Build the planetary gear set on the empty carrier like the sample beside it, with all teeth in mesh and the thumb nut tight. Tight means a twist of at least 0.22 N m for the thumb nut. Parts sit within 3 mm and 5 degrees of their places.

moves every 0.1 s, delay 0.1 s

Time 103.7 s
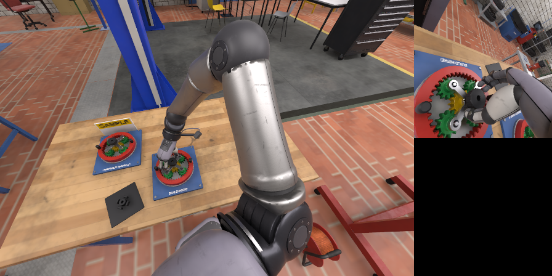C554 R466628313499600502457501410045t513510604i520568605m505568605r492534555e513526307 E465554

R500499499500424499500e459517493
R500499498500430499500e466513491
R500499498500439499500e480512497
R500499499500457499500e491509502
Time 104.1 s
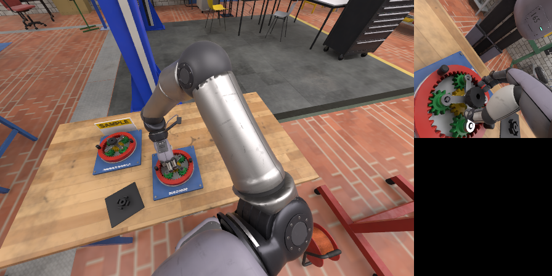C554 R466628313499600501540501408045t513510604i520568605m505568605r492534555e500532306 E465554

R500499500500476500500
R500499500500490500500
hold
hold
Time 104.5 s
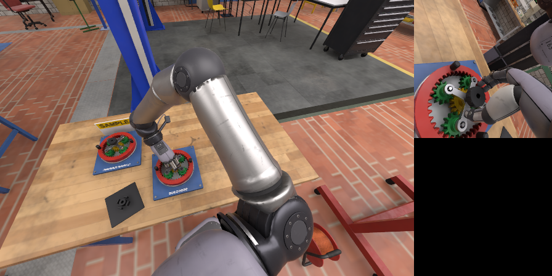C554 R466628313499600501565501424045t513510604i520568605m505568605r492534555e498534307 E465554

hold
R500500499t500505500i500495500m500496500
Rt500509500i500491500m500491500e504503505
R500501500500501500500t500505500i500498500m500498500
R500500500500502500500i500497500m500498500e507505508
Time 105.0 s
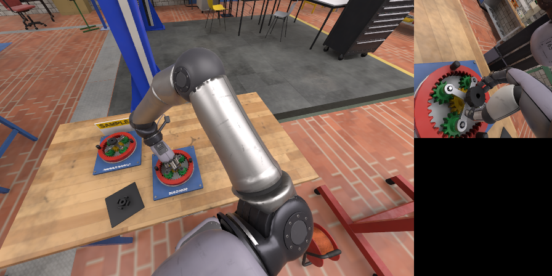C554 R466628313499600501565501424038t513514604i520564605m505564605r492534555e498535307 E465554

R500500499500507500500t500504500i500494500m500496500
R500499499500515500500i500494500m500496500
R500499498500530500500i500495500m500496500
R500499498500545500500t500502499i499497499m501500500
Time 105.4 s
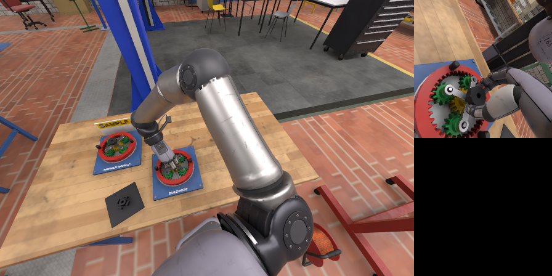C554 R466628313499600501559501419030t513517605i521560606m505560605r492534555e501536309 E465554

R500499499500559500500t502509498i499495498m500498499r500500499
R501499499500569500500t503515496i499493498m500496498r500500497
R501499499500574500500t504516497m500495499e543484502
R501499498500576500500t504516497i499493499m500496499e544481497
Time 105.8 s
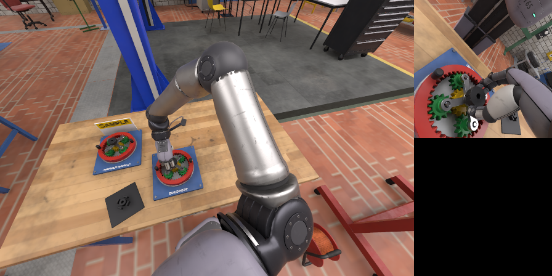C554 R466628313500600501504501400027t511518604i520558605m505558604r492534554e510534312 E465554

R501499497499576500500t505516497r500500498e543480494
R501499497499577500500r500500498
R501499497499577500500t507516496r500500498
R501499497499577500500r500500498
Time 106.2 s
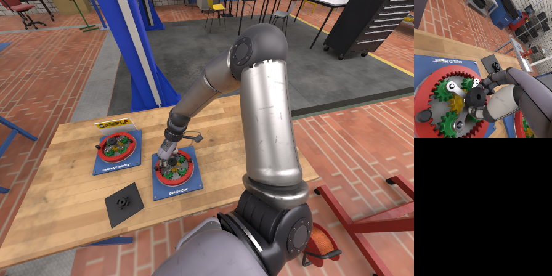C554 R466628313500600501426501433026t509518604i520557605m505556604r492534552e524527311 E465554

R501499496500576500500
R501499495500576499500t508517496r500500498
R501499495499576499500
R500499495499576499500
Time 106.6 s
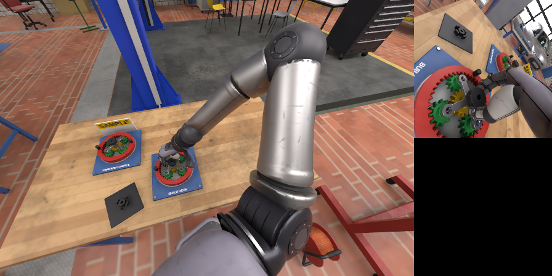C554 R466629313501600500401501514026t509517604i520557605m505556604r492534550e537529312 E465554

R499499495500576500500t509516496r500501499e465516513
R499499495501576500500e446509507
R498499495501576500500e437507501
R497499495501576500500e437508497
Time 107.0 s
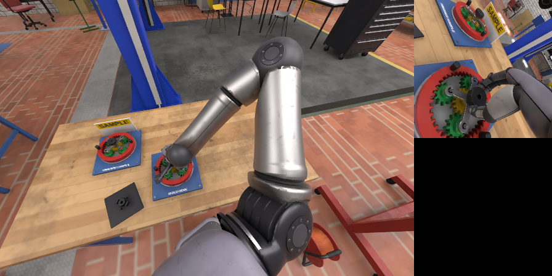C554 R466629312501600498448502585026t510519604i520558605m505557604r492534548e531534316 E465554

R497499495501576500500t509515497i499492498m500495499r500501499
R496499496501576500500
R496499497501576499500
R496499497500576499500
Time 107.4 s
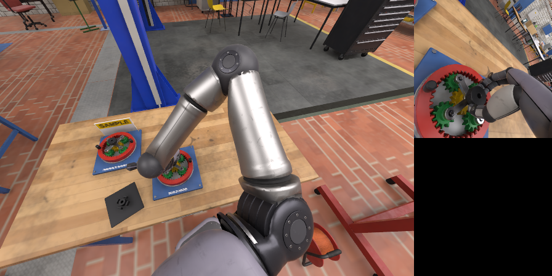C554 R467628312499600498532502595026t512519604i520559606m505558604r492535547e512537316 E465554

R496499498500576500500
R496499499500576500500t505514497i499490498m500495498r500501500
R496499500500576500500
R497499500500576500500
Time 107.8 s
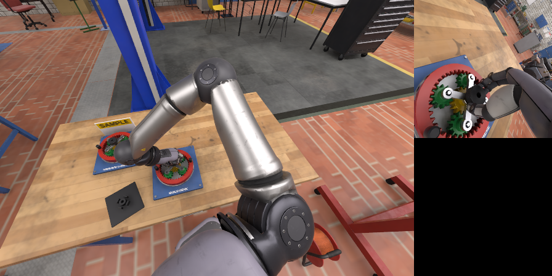C554 R466628312498600500593502536026t514520604i520559606m505557605r492536547e505543316 E465554

R498499501500576500500t503514496e515519514
R498499501500577500500e524517516
R499500501500577500500
R500499500499575500500
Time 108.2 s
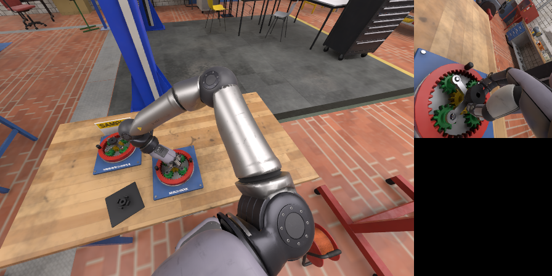C554 R466628313498600501588502452026t514519604i520559606m505557604r492537547e509549320 E465554

R501499500499567500500
R501499500499556500500
R501499499499536499500
R501499499500519500500
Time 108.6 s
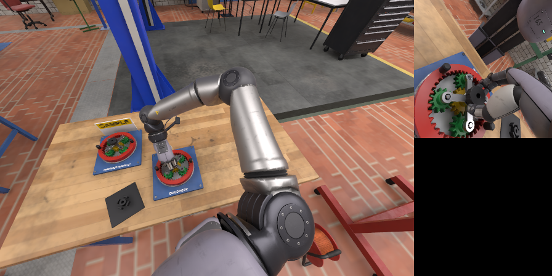C554 R466629313499600501529501404026t513518604i520558606m505556604r492537547e521551323 E465554

R501499498500507500500
hold
hold
hold
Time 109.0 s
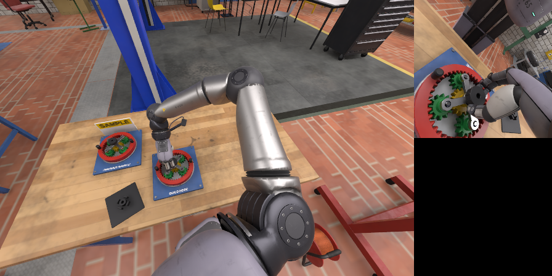C554 R466629313500600501513501401026t513518604i520558606m505556604r492537547e524550324 E465554

R501499498500494500500t502508499i499496499m500499500
R501499498500486500500t500501500i500500501m500500501
R501499498500474500500t500499500i500502500m500502500
R501499499501462500500t500498500i500503500m500503500
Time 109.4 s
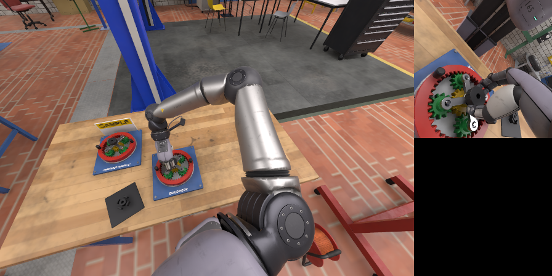C554 R466629313500600501521501402028t513517605i520559606m505557605r492537547e523551324 E465554

R500500499501447500500t500497499i500504499m500504499
R499500498500435500500t500493499i500510499m500509500r500499502
R498499498500428500500t500493500i500508500m500508501r500498505
R499499499500425500500t500496500r500498506
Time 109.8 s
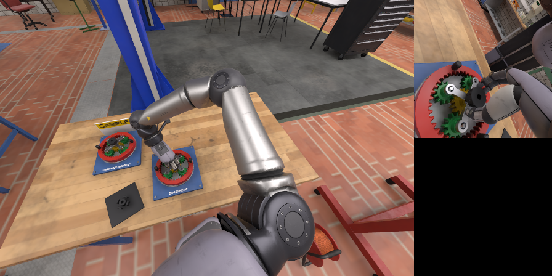C554 R466629313499600501573501432040t513512604i520565605m505563604r492536548e513551322 E465554

R500499499501423500500t500500501i500501500r500498505
R500499499501423500500m500501500r500499504
R499499499501423499500
R498499499500423499500
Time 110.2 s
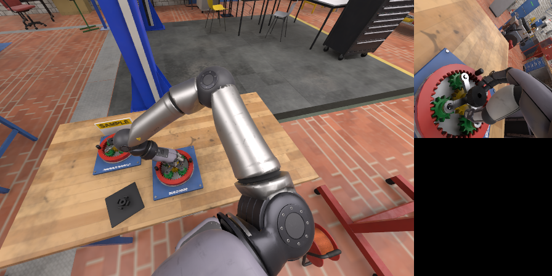C554 R466629313498600500599502513045t513510605i520568605m505567605r492534554e506548319 E465554

R499499499500423499500
R500499499500423500500
R500499499500423500500
R500499498501423500500
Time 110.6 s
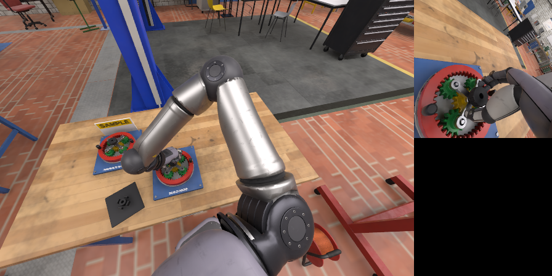C554 R466629312499600499552502585045t513511605i520568605m505567605r492534555e509542317 E465554

R500498498501423500500
R500498497500423500500
R500498497500423500500
R500499498500423500500
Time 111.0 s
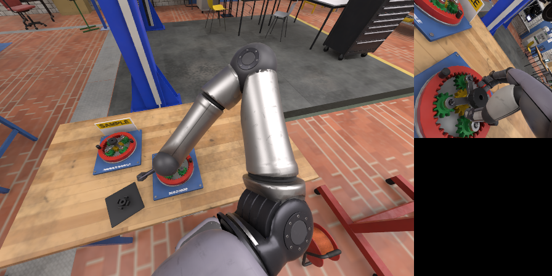C554 R466629312501600498467502594045t513511605i520568605m505567605r492534555e524537318 E465554

R500499498500423501500
R500500499500423501500
R499499500500424502500
R498498502501425502500
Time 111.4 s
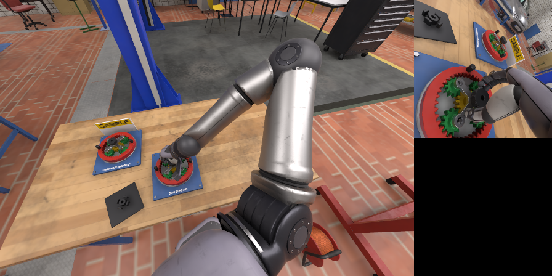C554 R467629311502600499406502534045t513511605i520568605m505567605r492534555e541534315 E465554

R499497502500425501500
R500497502500425500500e444489489
R502499500500424499500e447503497
R502499500499423499500e451513502
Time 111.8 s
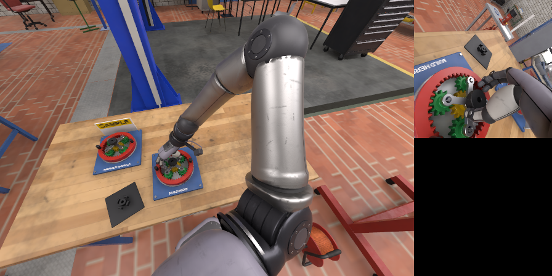C554 R466629313500600501413501450045t513511605i520568605m505568605r492534555e528525310 E465554

R501500499499423499500e453518503
R500499498500423499500e454520501
R500499498500424499500e455518497
R500499498500425499500e458515493
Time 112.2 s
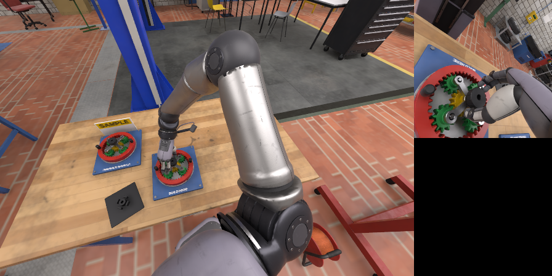C554 R466628313499600502484501401045t513511605i520568605m505568605r492534555e512530310 E465554

R500499499500433499500e464511490
R500500499500443499500e475509492
R500499499500463499500e486506495
R500499499500480499500
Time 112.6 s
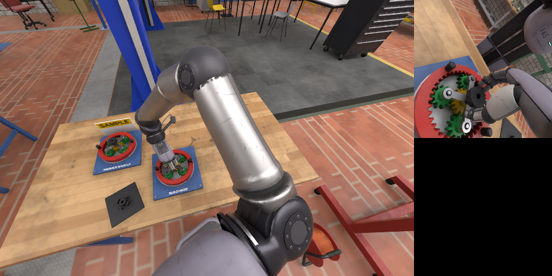C554 R466628313499600501556501417045t513511605i520568605m505568605r492534555e500534308 E465554

hold
hold
hold
R500500499t500503500i500497500m500497500
Rt500511500i500488500m500489500
